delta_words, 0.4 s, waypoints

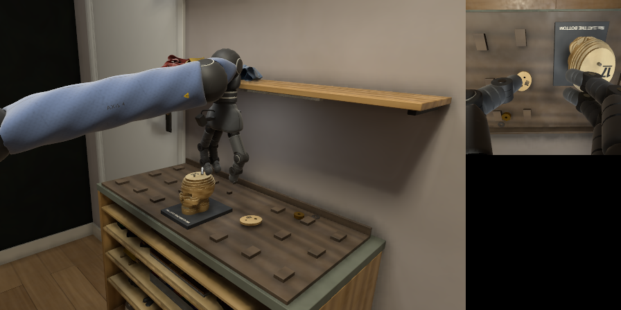R -14 279 811, 1 100 2, -65 -1 76, 61, tips 0 -42 176, 15 41 178, -15 41 178. Base. Camera 441, 1 28 96, 100 -4 0

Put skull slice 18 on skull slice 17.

R right 50 down 102 near 28 cw 14 open 1t500501500i500500500m500501500 B500500500
